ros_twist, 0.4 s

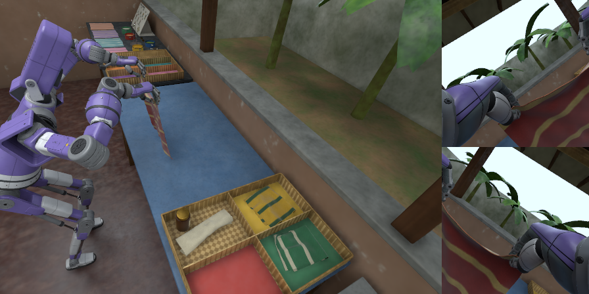R 545 -131 412, 52 10 -85, 84 15 53, 0, tips 15 40 123, 22 54 126, 5 53 124, -13 48 122. L 545 119 412, 52 -9 -85, -83 14 -53, 0, tips 15 -43 122, 21 -56 125, 4 -55 124, -13 -51 122. Base. Camera 328 -1123 1025, 40 64 -66, 89 -44 11

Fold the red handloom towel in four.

right_twist: {linear: {x: 0.000, y: 0.000, z: 0.000}, angular: {x: 0.00, y: 0.00, z: 0.00}}
right_gripper: {position: 0.000}
right_thumb: {thumb_x: 0.000, thumb_y: 0.000, thumb_z: 0.000}
right_index: {index_x: 0.000, index_y: 0.000, index_z: 0.000}
right_middle: {middle_x: 0.000, middle_y: 0.000, middle_z: 0.000}
right_ring: {ring_x: 0.000, ring_y: 0.000, ring_z: 0.000}
left_twist: {linear: {x: 0.000, y: 0.000, z: 0.000}, angular: {x: 0.00, y: 0.00, z: 0.00}}
left_gripper: {position: 0.000}
left_thumb: {thumb_x: 0.000, thumb_y: 0.000, thumb_z: 0.000}
left_index: {index_x: 0.000, index_y: 0.000, index_z: 0.000}
left_middle: {middle_x: 0.000, middle_y: 0.000, middle_z: 0.000}
left_ring: {ring_x: 0.000, ring_y: 0.000, ring_z: 0.000}
cmd_vel: {linear: {x: -0.130, y: -0.113}, angular: {z: 0.000}}
